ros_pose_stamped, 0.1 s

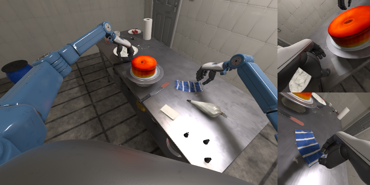R 882 -315 64, 3 0 -100, 74 67 3, 28, tips 21 42 177, 30 91 178, 6 91 178, -18 92 172, -39 95 155. L 948 331 133, 0 0 -100, -61 79 0, 60, tips 21 -26 177, 30 -107 178, 6 -107 178, -18 -108 172, -39 -110 155. Camera 137 18 652, 65 16 -75, 23 -97 0
right_pose: {position: {x: 0.8818, y: -0.3152, z: 0.0635}, orientation: {x: 0.405, y: 0.914, z: 0.009, w: 0.014}}
right_gripper: {position: 0.0278}
right_thumb: {thumb_x: 0.0213, thumb_y: 0.0418, thumb_z: 0.1767}
right_index: {index_x: 0.0299, index_y: 0.0907, index_z: 0.1777}
right_middle: {middle_x: 0.0056, middle_y: 0.0911, middle_z: 0.1782}
right_ring: {ring_x: -0.0178, ring_y: 0.0920, ring_z: 0.1723}
right_little: {little_x: -0.0391, little_y: 0.0950, little_z: 0.1552}
left_pose: {position: {x: 0.9481, y: 0.3314, z: 0.1326}, orientation: {x: 0.321, y: -0.947, z: 0.002, w: 0.001}}
left_gripper: {position: 0.0596}
left_thumb: {thumb_x: 0.0213, thumb_y: -0.0262, thumb_z: 0.1765}
left_index: {index_x: 0.0299, index_y: -0.1068, index_z: 0.1777}
left_middle: {middle_x: 0.0056, middle_y: -0.1074, middle_z: 0.1777}
left_ring: {ring_x: -0.0179, ring_y: -0.1078, ring_z: 0.1723}
left_little: {little_x: -0.0389, little_y: -0.1102, little_z: 0.1547}

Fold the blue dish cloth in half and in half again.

right_pose: {position: {x: 0.8808, y: -0.3147, z: 0.0651}, orientation: {x: 0.360, y: 0.933, z: 0.009, w: 0.013}}
right_gripper: {position: 0.0282}
right_thumb: {thumb_x: 0.0210, thumb_y: 0.0415, thumb_z: 0.1769}
right_index: {index_x: 0.0300, index_y: 0.0909, index_z: 0.1777}
right_middle: {middle_x: 0.0056, middle_y: 0.0918, middle_z: 0.1786}
right_ring: {ring_x: -0.0178, ring_y: 0.0926, ring_z: 0.1724}
right_little: {little_x: -0.0390, little_y: 0.0949, little_z: 0.1551}
left_pose: {position: {x: 0.9483, y: 0.3317, z: 0.1323}, orientation: {x: 0.321, y: -0.947, z: 0.002, w: 0.001}}
left_gripper: {position: 0.0598}
left_thumb: {thumb_x: 0.0214, thumb_y: -0.0259, thumb_z: 0.1766}
left_index: {index_x: 0.0299, index_y: -0.1070, index_z: 0.1777}
left_middle: {middle_x: 0.0056, middle_y: -0.1078, middle_z: 0.1779}
left_little: {little_x: -0.0388, little_y: -0.1104, little_z: 0.1547}
